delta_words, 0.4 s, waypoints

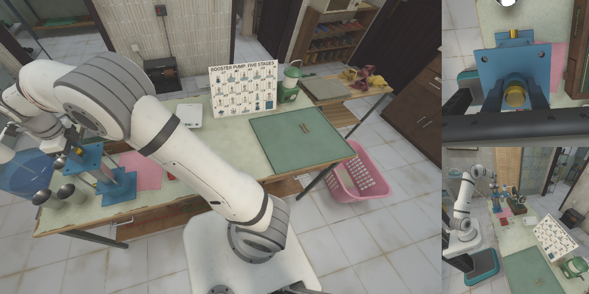R -483 503 328, 0 100 0, -26 0 97, 36. Base. Camera 801, 0 81 58, 100 0 0

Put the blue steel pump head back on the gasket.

R down 4 tipaway 0 close 36 B500500500
